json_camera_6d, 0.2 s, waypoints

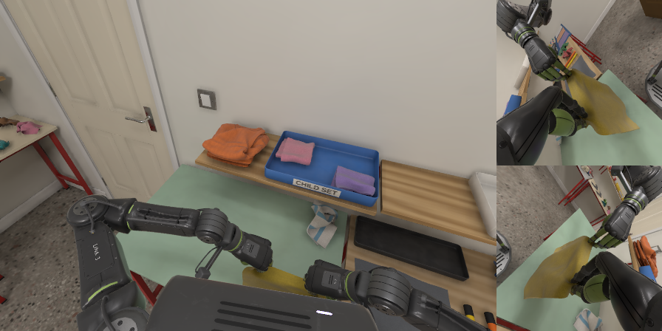R 181 329 638, 10 54 83, -93 -25 28, 0, tips 15 39 125, 23 52 126, 3 51 126, -13 46 122, -28 49 109. L 27 284 687, 10 53 84, -93 -25 28, 0, tips 13 -40 125, 24 -52 126, 3 -52 127, -13 -47 121, -28 -49 109. Base. Camera 923, 0 -75 -67
{"right": {"position": [0.181, 0.329, 0.638], "rotation": [-0.358, 0.802, -0.477, -0.928, -0.249, 0.279], "gripper": 0.000, "thumb": [0.015, 0.039, 0.125], "index": [0.023, 0.052, 0.126], "middle": [0.003, 0.051, 0.126], "ring": [-0.013, 0.046, 0.122], "little": [-0.028, 0.049, 0.109]}, "left": {"position": [0.027, 0.284, 0.687], "rotation": [-0.361, 0.806, -0.469, -0.927, -0.254, 0.277], "gripper": 0.000, "thumb": [0.013, -0.040, 0.125], "index": [0.024, -0.052, 0.126], "middle": [0.003, -0.052, 0.127], "ring": [-0.013, -0.047, 0.121], "little": [-0.028, -0.049, 0.109]}, "base": [0.000, 0.000, 0.000]}

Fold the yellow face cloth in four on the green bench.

{"right": {"position": [0.161, 0.363, 0.614], "rotation": [-0.380, 0.630, -0.677, -0.925, -0.247, 0.290], "gripper": 0.000, "thumb": [0.017, 0.062, 0.115], "index": [0.020, 0.037, 0.120], "middle": [0.004, 0.043, 0.123], "ring": [-0.013, 0.046, 0.122], "little": [-0.028, 0.049, 0.109]}, "left": {"position": [0.007, 0.318, 0.664], "rotation": [-0.377, 0.631, -0.678, -0.926, -0.260, 0.273], "gripper": 0.000, "thumb": [0.018, -0.065, 0.115], "index": [0.020, -0.036, 0.119], "middle": [0.004, -0.043, 0.122], "ring": [-0.013, -0.047, 0.121], "little": [-0.028, -0.049, 0.109]}, "base": [0.000, 0.000, 0.000]}
